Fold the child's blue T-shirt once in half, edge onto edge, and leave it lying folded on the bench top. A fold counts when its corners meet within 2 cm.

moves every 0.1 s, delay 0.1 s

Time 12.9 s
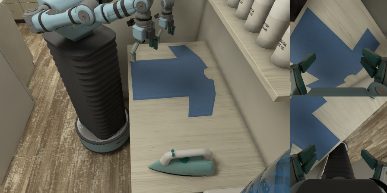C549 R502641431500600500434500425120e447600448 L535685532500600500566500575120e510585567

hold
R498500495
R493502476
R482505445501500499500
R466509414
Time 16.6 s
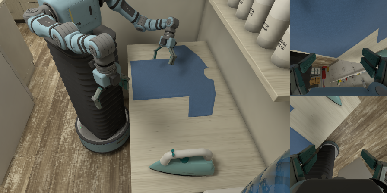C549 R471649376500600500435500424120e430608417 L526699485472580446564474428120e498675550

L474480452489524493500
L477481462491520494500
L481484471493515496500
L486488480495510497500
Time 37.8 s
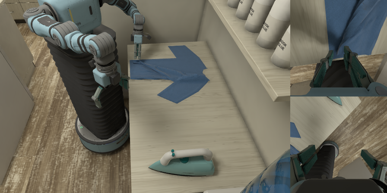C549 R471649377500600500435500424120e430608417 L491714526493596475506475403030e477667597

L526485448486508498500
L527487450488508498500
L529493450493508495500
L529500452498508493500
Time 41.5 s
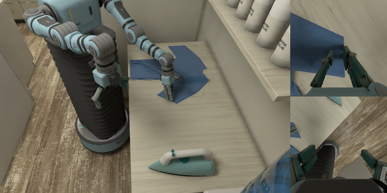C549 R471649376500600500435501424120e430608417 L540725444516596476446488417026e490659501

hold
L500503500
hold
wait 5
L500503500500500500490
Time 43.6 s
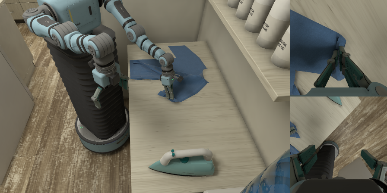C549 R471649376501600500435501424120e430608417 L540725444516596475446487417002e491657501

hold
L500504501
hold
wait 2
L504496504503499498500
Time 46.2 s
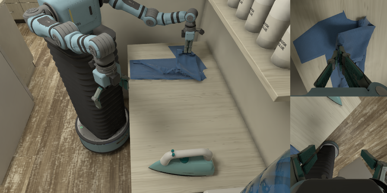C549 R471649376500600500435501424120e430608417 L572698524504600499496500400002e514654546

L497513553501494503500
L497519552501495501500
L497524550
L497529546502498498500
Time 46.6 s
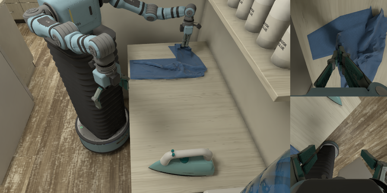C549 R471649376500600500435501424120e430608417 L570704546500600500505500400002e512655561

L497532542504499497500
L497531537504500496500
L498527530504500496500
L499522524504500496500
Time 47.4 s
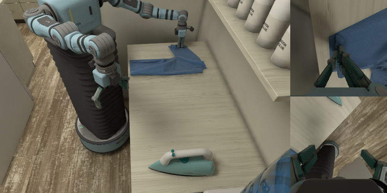C549 R471649376500600500435501424120e430608417 L569723569506600507506506400002e506659573

hold
hold
hold
L500500500500500500540
L500500500500500500540
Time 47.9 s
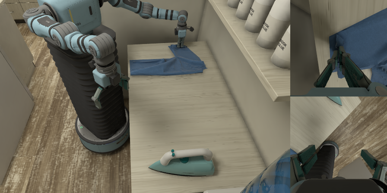C549 R471649376500600500435501424120e430608417 L569723569506600507506507400002e506659573

L500500500500500500540
L500500500500500500540
L499499500500500500529
hold
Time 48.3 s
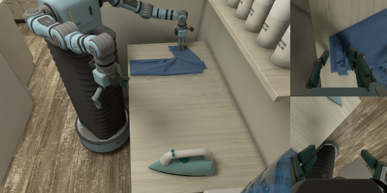C549 R471649376500600500435501424120e430608417 L569723569506600507506507400062e506659572

L500500500
L500502500499500499500
L500503502497500497500
L499503509496500496500
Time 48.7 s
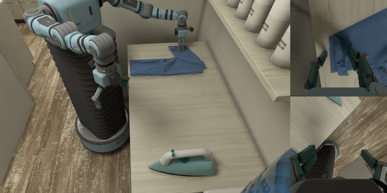C549 R471649376500600500435501424120e430608417 L569723569508600506506505400065e505660574

L498503518496501495500
L497500529498501495500
L496496536500500495500
L497486533
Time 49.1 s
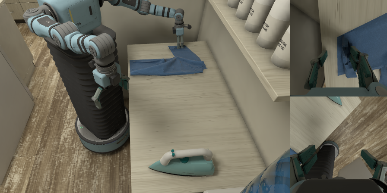C549 R471649376500600501435501424120e430608417 L568724577514599502506502400065e502658582

L498478523
L499475513499500501500
L500477506499500502500
L500485502499500502500
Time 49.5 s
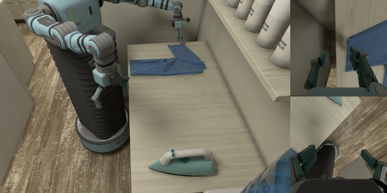C549 R471649376500600500435501424120e430608417 L567716586516599502506501400065e500650592

hold
L499499500
hold
hold
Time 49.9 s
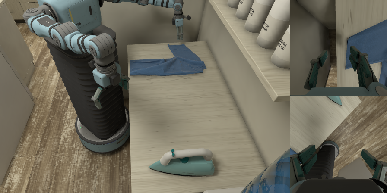C549 R471649376500600500435501424120e430608417 L568713586514599501506500400065e500647593

R499499500 L500499500
R499495500e500495500 L500495500e501496499
R500487500e500486500 L500487500e501488499
R500481500e500480500 L500481500e500481499
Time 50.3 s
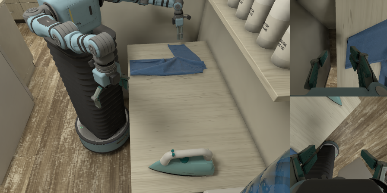C549 R471646376500600500435501424120e430606417 L568711586514599501506500400065e500645593

R500481500e500481500 L499482500e500481499
R499489500e500488500 L499489500e500488499
hold
hold
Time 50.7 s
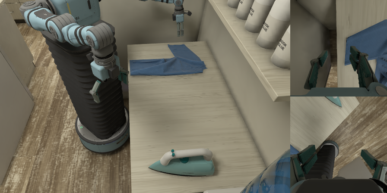C549 R471641376500600500435501424120e430600417 L567705586514599501506500400065e500640593

hold
L500499500
hold
L493498495500500502500
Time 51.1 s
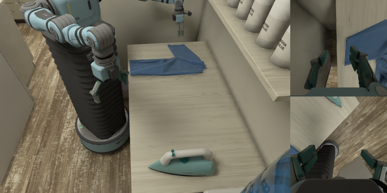C549 R471641376500600500435501424120e430601417 L568706586514599501506501400065e500640593

L482497486502500504500
L470496477504500506500
L462495471505500509500
L457494468504500511500
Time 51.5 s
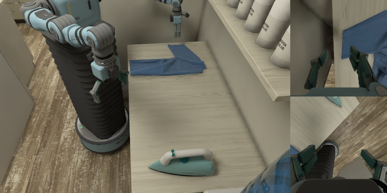C549 R471641376500600500435500424120e430601417 L559705580509599506506505400065e499638596

L455494466503500510500
L454495466502500509500
L454495466501499508500
L454496467499499507500
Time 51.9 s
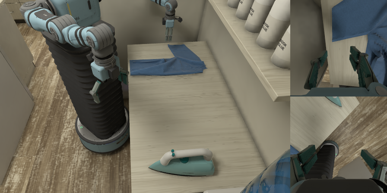C549 R471641376500600500435501424120e430601417 L542702566498599511505511401065e497637598

L453498466497500505500
L454502467495500503500
L454507467493500501500
L455511468492499500500
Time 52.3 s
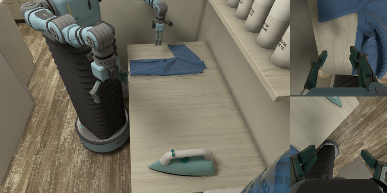C549 R471641376500600500435501424120e430601417 L523702552495600508505508400065e495640599

L455513468492499500500
L455514467491500500500
L454514467491500499500
L456513468492500499500
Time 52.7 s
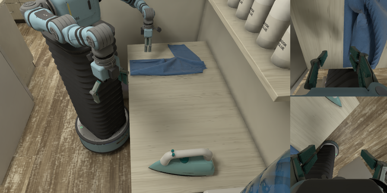C549 R471641376500600500435500424120e430601417 L505708539498600497506497400065e487653597

L460512471493500499500
L466510476494500499500
L472508480495499499500
L481505487
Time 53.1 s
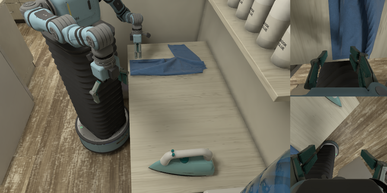C549 R471641376500600500435501424120e430601417 L490712528500599488506488401065e467673588

L492502494499500500500
hold
hold
L500500500
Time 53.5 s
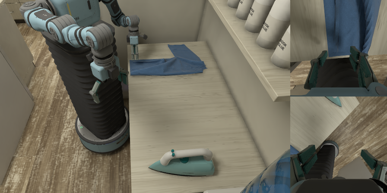C549 R471641376500600500435501424120e430601417 L486713526501599486506486401065e458678582

hold
hold
hold
L501507499502500499461
L501515499504500498500
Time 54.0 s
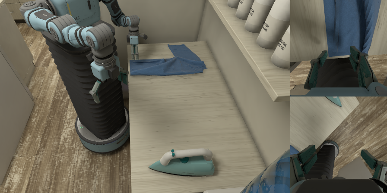C549 R471641376500600500435501424120e430601417 L486713526501599486506486401065e458678582

L501519498505500496500
L500519498506499496500
L500517499506499496500
L500514499505500497500
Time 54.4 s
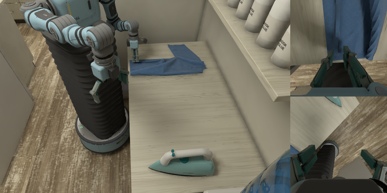C549 R471641376500600500435501424120e430601417 L487720525504600492506492401026e449682574

L500508500
hold
hold
hold
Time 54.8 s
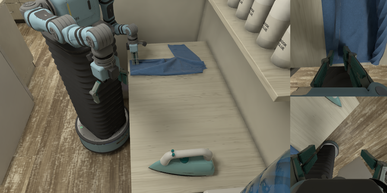C549 R471641376500600500435501424120e430601417 L487724525506600497506496400026e444684569

hold
L500501500
L500502500
L500502500
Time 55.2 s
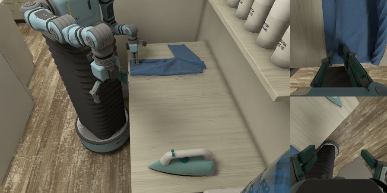C549 R471641376500600500435501424120e430601417 L487724525507600497506496400026e444684569

L500502500
L500502500
L500502500
hold
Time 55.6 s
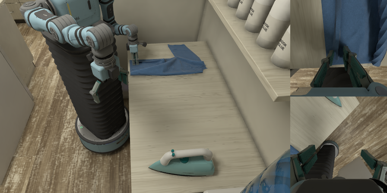C549 R471641376500600500435501424120e430601417 L487725525507600497506496400026e443684569

L499501500
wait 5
L500501500
L500502500
hold
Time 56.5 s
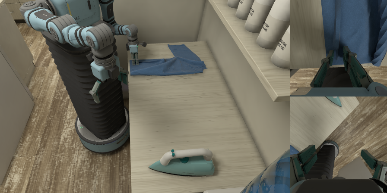C549 R471641376500600500435501424120e430601417 L487725525507600497506496400026e443683569

hold
hold
L500502501500500500490
L500502501500500499490
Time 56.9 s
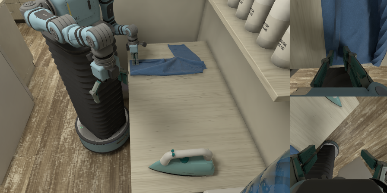C549 R471641376500600500435501424120e430601417 L487725525507600496506496400026e443683569

L500502501501500499490
L500502501501500500492
L500502500500500500492
L500501501500500500500
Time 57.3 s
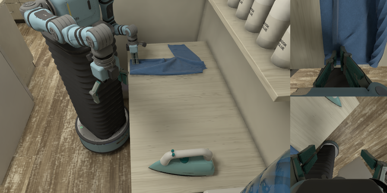C549 R471641376501600500435501424120e430601417 L487726524507600496506496400007e443683569

L500501501500500500495
hold
hold
hold
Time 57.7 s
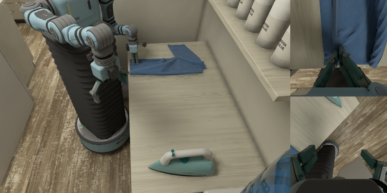C549 R471641376500600500435501424120e430601417 L487726525507600496506496400002e443683569

L499498501
L497494502501500499500
L495490503501499498500
L494489503501499498500
L493492504
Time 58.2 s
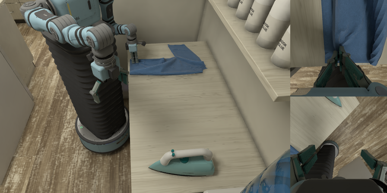C549 R471641376500600500435501424120e430601417 L486723525509600497506496400002e441683569

L492498505
L491503506500500501500
L491506506500500502500
L493506505
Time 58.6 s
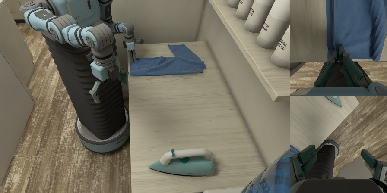C549 R471641376500600500435501424120e430601417 L482722527509600497507497400002e437682571

L497503502500500501500
hold
hold
hold
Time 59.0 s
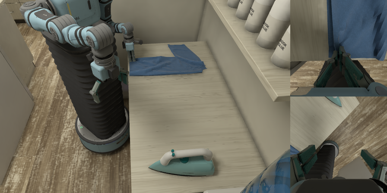C549 R471641376500600500435501424120e430601417 L481723528508600497507497400002e436682572

hold
L500500500500500500540
L499500500500500500540
L499500500500500500540
L500500500500500500540
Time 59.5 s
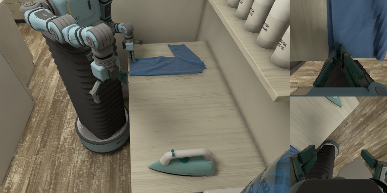C549 R471641376500600500435501424120e430601417 L481723528508600497507497400016e436682571

L500500500500500500527
hold
hold
hold
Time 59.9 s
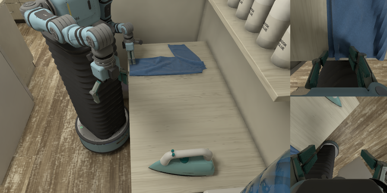C549 R471641376500600500435501424120e430601417 L481724528508600497507497400060e436682571

L500501500500500501500
L501502500500500503500
L501503505500500505500
L500503513501501506500
L500501523501501504500
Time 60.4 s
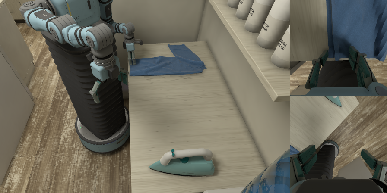C549 R471641376501600500435501424120e430601417 L481724529504600498507497400060e439682573

L499498534502500502500
L499489533501500505500
L501475522500500511500
L509466508500500513500
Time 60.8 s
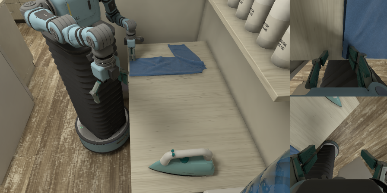C549 R471641376500600500435501424120e430601417 L480723540499600499506499400060e451672592

L522463496
R501501498 L529466489500500503500
L528471488500500500500
L524476490500500499500
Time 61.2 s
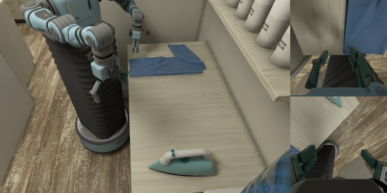C549 R471641376500600500435500424120e430601417 L488709540488599499506500400060e477660598

L520480492
L514486494
L507494497500500499500
hold
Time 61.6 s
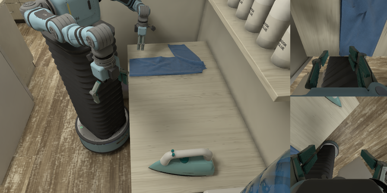C549 R471641376500600500435501424120e430600417 L496700537489599500507500400060e486657593

hold
hold
hold
hold
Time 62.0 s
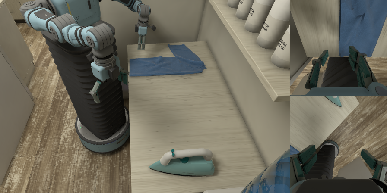C549 R471641376500600500435501424120e430600417 L496700537489599500507500400060e486658593

hold
hold
hold
hold
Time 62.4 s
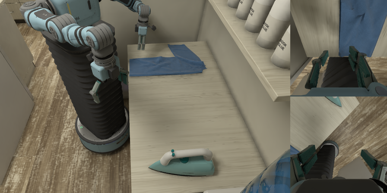C549 R471641376500600500435501424120e430600417 L496700537489599500506500400060e486658593

hold
hold
hold
hold
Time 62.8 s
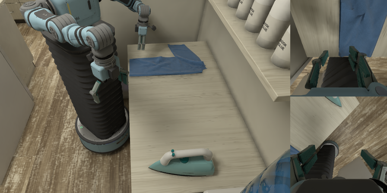C549 R471641376500600500435501424120e430600417 L496700537489599500506500400060e486658593

done
